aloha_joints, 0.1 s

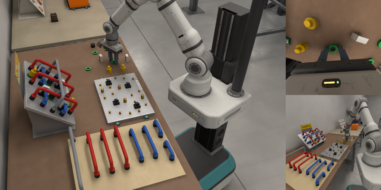R joints 68 32 107 0 41 -77, 255 -480 9, 0 -1 -100, 17 -99 0, 36. Torso joints 453. Base. Camera 1025 783 978, -47 -60 -64, -79 62 0
[1.182, 0.562, 1.861, -0.008, 0.715, -1.350, 0.33, 0.453, 0.000, 0.000, 0.000]

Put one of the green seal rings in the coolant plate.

[1.182, 0.561, 1.861, -0.008, 0.715, -1.350, 0.26, 0.453, 0.000, 0.000, 0.000]
